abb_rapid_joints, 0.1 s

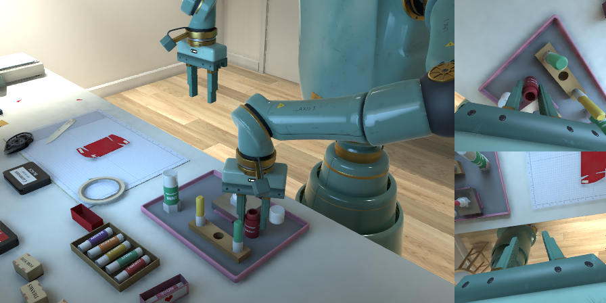R joints 101 29 -102 114 -122 95 -149, 419 -90 912, 1 1 -100, 42 -91 0, 48. L joints 79 47 -99 105 94 -85 142, 445 222 777, 0 0 -100, 82 -57 0, 30. Torso joints 292. Camera 765 790 1297, -37 -79 -50, -91 42 1
T_ROB_R: MoveAbsJ [100.9,29.4,-101.6,114.1,-121.9,94.9,-148.7], vmax, fine, tool0;
T_ROB_R: g_MoveTo 47.5;
T_ROB_L: MoveAbsJ [78.9,46.8,-98.6,104.9,94.2,-84.8,142.1], vmax, fine, tool0;
T_ROB_L: g_MoveTo 30.4;
Set_torso [292.1];

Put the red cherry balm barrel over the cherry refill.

T_ROB_L: MoveAbsJ [78.8,46.9,-98.6,104.9,94.2,-84.7,142.0], vmax, fine, tool0;
T_ROB_L: g_MoveTo 24.4;
